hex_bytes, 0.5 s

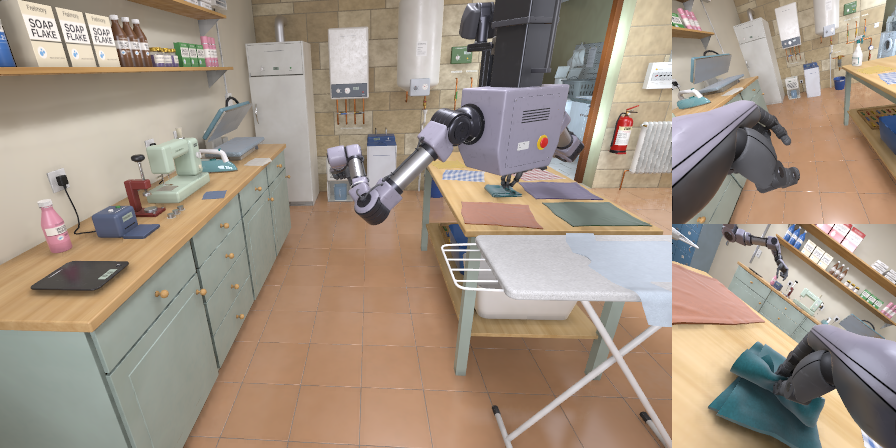R 862 600 1829, -36 93 -7, -93 -37 -6, 0, tips 14 36 125, 21 50 126, 5 53 127, -11 47 122, -28 48 110. L 41 456 1555, 35 89 30, 29 21 -94, 20, tips 15 -22 124, 23 -71 125, 5 -44 75, -11 -40 66, -27 -38 60. Base. Camera 1459, -2 39 92, 100 4 0

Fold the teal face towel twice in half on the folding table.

80E8038027ED7EF7F9FFF7FB7BC81A80483D81B80083280B7F78358077F3833806800800800800800800CBD800800800800800800800800800800800800800800800800800800
